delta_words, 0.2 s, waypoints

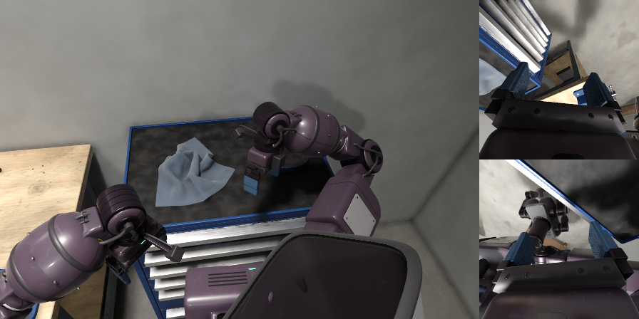R 77 644 553, -5 98 -20, 59 20 79, 94. L -193 648 330, 1 100 -1, -59 0 -81, 94. Camera 805, 2 72 69, 100 -3 0

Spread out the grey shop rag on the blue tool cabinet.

R left 3 up 1 away 2 tipright 1 L left 3 down 1 away 2 tipright 1
